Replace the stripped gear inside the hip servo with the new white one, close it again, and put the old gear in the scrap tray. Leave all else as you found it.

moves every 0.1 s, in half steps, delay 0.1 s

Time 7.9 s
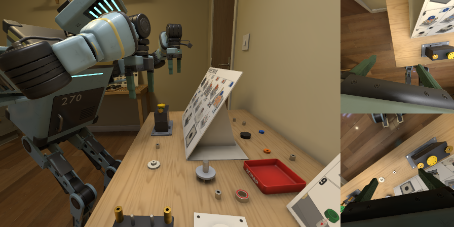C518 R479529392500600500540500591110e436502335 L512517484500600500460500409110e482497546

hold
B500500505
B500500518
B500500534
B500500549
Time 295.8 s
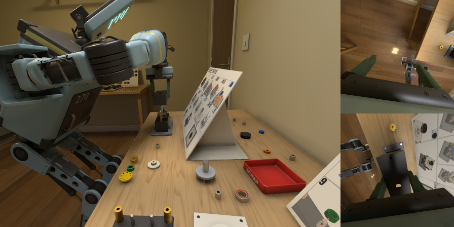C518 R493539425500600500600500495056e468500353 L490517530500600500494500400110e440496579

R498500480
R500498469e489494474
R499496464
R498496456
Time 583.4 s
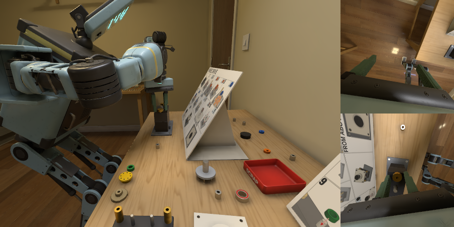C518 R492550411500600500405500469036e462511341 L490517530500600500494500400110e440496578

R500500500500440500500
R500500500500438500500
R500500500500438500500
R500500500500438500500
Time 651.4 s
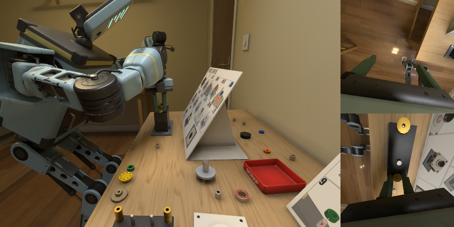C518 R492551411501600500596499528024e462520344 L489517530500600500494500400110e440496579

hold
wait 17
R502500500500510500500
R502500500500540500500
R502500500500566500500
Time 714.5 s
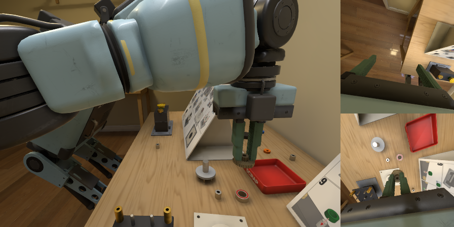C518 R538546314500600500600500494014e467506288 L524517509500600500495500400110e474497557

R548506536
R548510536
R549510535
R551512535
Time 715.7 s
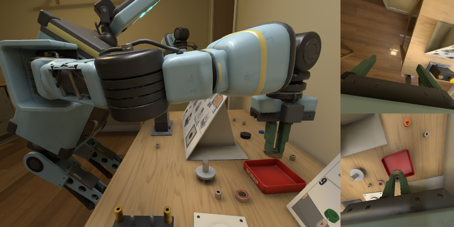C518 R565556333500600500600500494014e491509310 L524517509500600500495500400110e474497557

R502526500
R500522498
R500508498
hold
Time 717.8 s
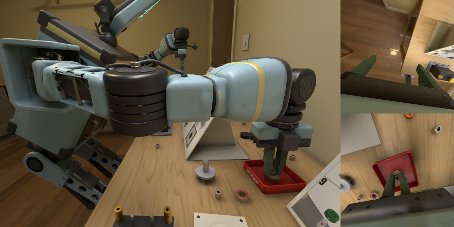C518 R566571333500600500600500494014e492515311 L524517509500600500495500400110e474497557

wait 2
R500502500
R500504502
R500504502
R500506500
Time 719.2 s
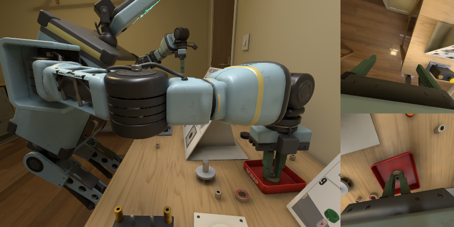C518 R566573333500600500600500494014e492516311 L524517509500600500495500400110e474497557

hold
hold
R500500500500500500520
hold
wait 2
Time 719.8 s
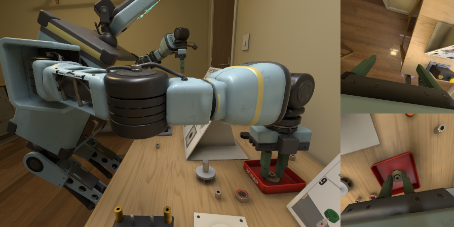C518 R566573333500600500600500494032e492516311 L524517509500600500495500400110e474497557

hold
hold
R500490500
R500480500
R498468500
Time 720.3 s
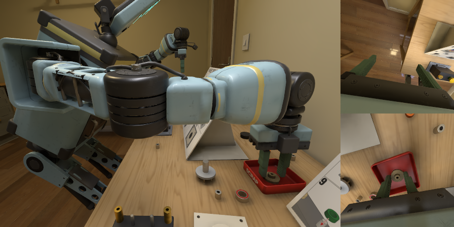C518 R566572333500600500600500494034e492516311 L524517509500600500495500400110e474497557

R498462500
R500454500
R498448498
R493442497
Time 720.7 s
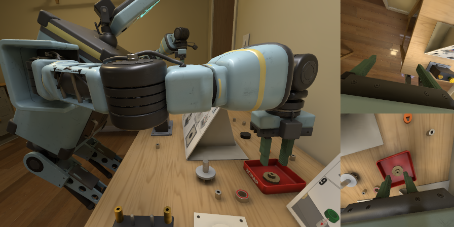C518 R566563333501600500600499494034e492512311 L524517509500600500495500400110e474497557

R488440490
R474444482
R461452477
R450462471
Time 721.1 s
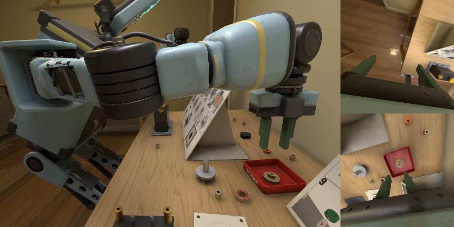C518 R561551330501600500600499494034e489507308 L524517509500600500495500400110e474497557

R443466468
R440468465
R440468463
R441472466
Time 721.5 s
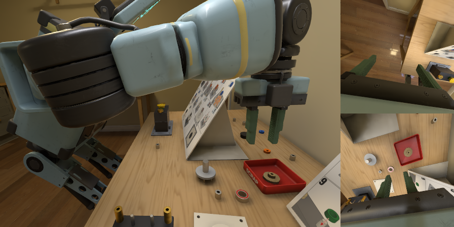C518 R549543323501600500600499494034e480505298 L524517509500600500495500400110e474497557

R438474471
R438478473
R438478473
R440480475
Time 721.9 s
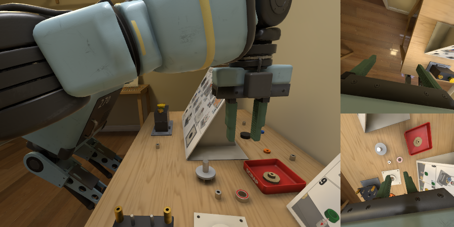C518 R536538316501600500600499494034e468504289 L524517509500600500495500400110e474497557

R443482476
R449486477
R451486479
R456488482
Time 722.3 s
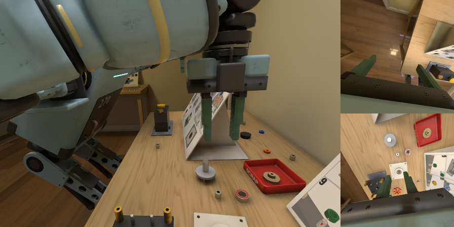C518 R524534311501600500600499494034e457504284 L524517509500600500495500400110e474497557

R462488485
R471490487
R478494490
R489498494
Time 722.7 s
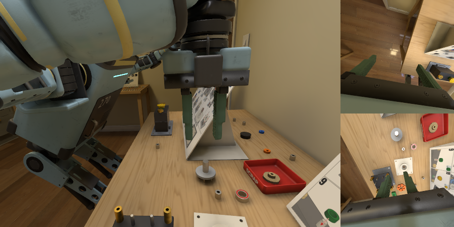C518 R516532308501600500600499494034e449504281 L524517509500600500495500400110e474497557

hold
R500500500
hold
hold
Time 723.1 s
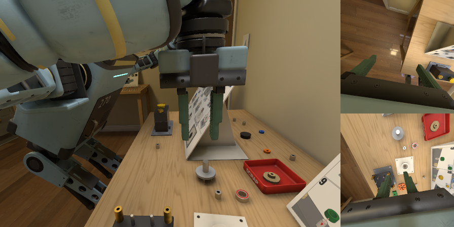C518 R515531307500600500600500494034e448504280 L524517509500600500495500400110e474497557

hold
hold
hold
hold
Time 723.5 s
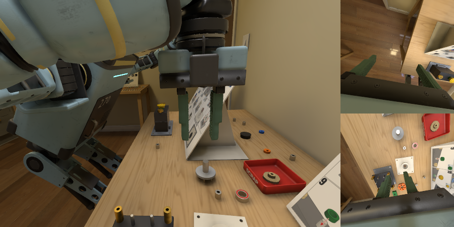C518 R515531307500600500600500494034e448504280 L524517509500600500495500400110e474497557

done
